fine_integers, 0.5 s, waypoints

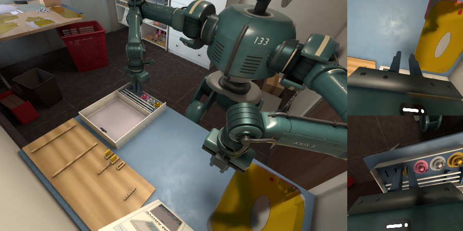R 290 -347 826, 0 0 -100, 1 100 0, 15. L 454 146 929, -9 1 -100, -1 100 1, 22. Base. Camera 728 145 1371, -57 -36 -74, -60 80 8
28986,-34671,82592,-126,-31386,-6,1537,45388,14628,92911,91,-30531,-129,2240,0,0,0

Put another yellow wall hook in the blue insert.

29355,-34473,85731,-124,-31384,-9,1537,45371,14612,92895,90,-30531,-129,2240,-1,-2,-1
